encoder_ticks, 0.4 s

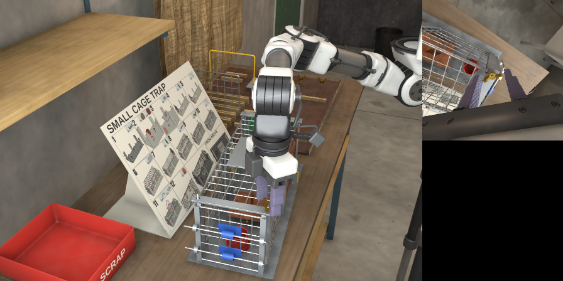R joints -32 111 -92 72 -69 94 58, 449 564 181, 0 0 -100, -72 69 0, 43. Torso joints 573. Base. Camera 258 1240 732, 36 -78 -51, -91 -40 -2
1682,3316,997,2862,1266,3123,2709,43,573,0,0,2048

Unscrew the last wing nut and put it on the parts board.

1682,3315,997,2863,1266,3122,2710,3,573,0,0,2048
